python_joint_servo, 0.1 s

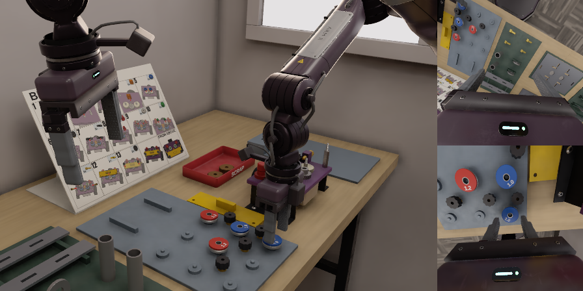R joints 93 16 -126 100 -55 -3 -8, 414 -62 44, 0 0 -100, -1 -100 0, 47. L joints 132 43 -137 90 -71 37 152, 523 287 304, -4 -14 -99, -36 92 -12, 110. Torso joints 845. Base. Camera 85 652 541, 51 -77 -38, -82 -57 3
right.servo_j([1.631, 0.282, -2.197, 1.737, -0.958, -0.046, -0.139])
right.gripper.move(0.047)
left.servo_j([2.312, 0.745, -2.388, 1.570, -1.237, 0.649, 2.652])
left.gripper.move(0.110)
torso.move(0.845)
base.move(0.000, 0.000, 0.000)

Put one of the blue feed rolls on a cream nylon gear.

right.servo_j([1.627, 0.280, -2.198, 1.731, -0.956, -0.047, -0.142])
